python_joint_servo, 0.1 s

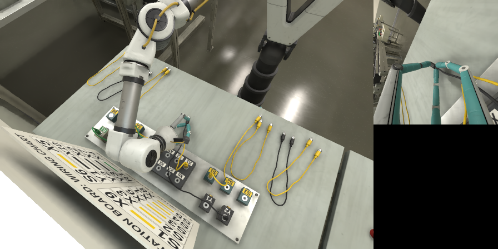R joints 84 25 -121 43 -53 110 -161, 477 -209 30, -76 7 -65, 64 -6 -76, 14, tips 0 -22 199, 9 1 200, -7 6 200. Torso joints 388. Base. Camera 772 -46 688, -40 -22 -89, -45 89 -2
arm.servo_j([1.473, 0.440, -2.110, 0.750, -0.917, 1.920, -2.817])
arm.gripper.move(0.014)
arm.move_thumb(0.000, -0.022, 0.199)
arm.move_index(0.009, 0.001, 0.200)
arm.move_middle(-0.007, 0.006, 0.200)
torso.move(0.388)
base.move(0.000, 0.000, 0.000)

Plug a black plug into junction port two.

arm.servo_j([1.612, 0.565, -2.064, 1.014, -0.969, 1.787, -2.661])
arm.gripper.move(0.000)
arm.move_thumb(0.000, -0.021, 0.199)
arm.move_index(-0.001, 0.002, 0.198)
arm.move_middle(0.002, 0.004, 0.197)
